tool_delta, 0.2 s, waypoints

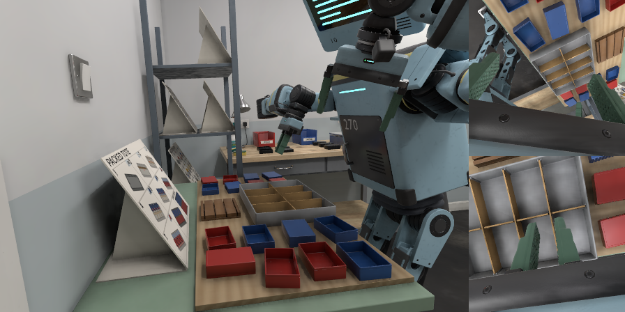R 159 149 994, -42 91 -4, -13 -1 99, 20. L 230 19 544, -15 92 37, -84 -31 45, 110. Base. Camera 344, -1 16 99, 100 5 0

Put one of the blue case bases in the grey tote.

R500500501500500500500 L521514534500496484500 B500500500
